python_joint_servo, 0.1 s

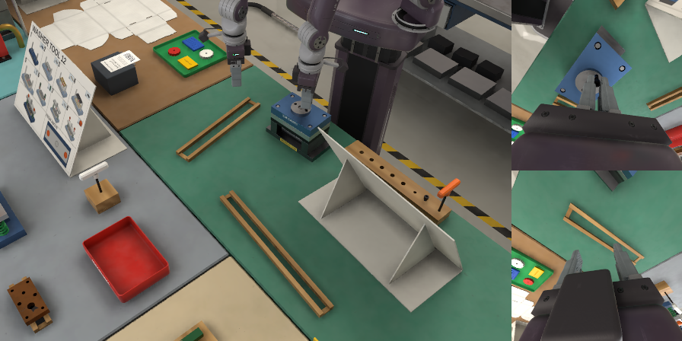R joints 3 15 49 94 1 22 -134, 396 -205 1031, 0 1 -100, 76 65 0, 60. L joints -28 28 32 103 0 16 -41, 360 27 1013, 0 0 -100, 94 34 0, 12. Torso joints 877. Base. Camera 1384 559 1974, -55 -39 -74, -57 82 0
right.servo_j([0.049, 0.262, 0.851, 1.637, 0.013, 0.389, -2.345])
right.gripper.move(0.060)
left.servo_j([-0.495, 0.494, 0.567, 1.800, -0.007, 0.279, -0.717])
left.gripper.move(0.012)
torso.move(0.877)
base.move(0.000, 0.000, 0.000)

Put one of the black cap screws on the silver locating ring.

left.servo_j([-0.496, 0.497, 0.570, 1.800, -0.007, 0.274, -0.708])
left.gripper.move(0.000)
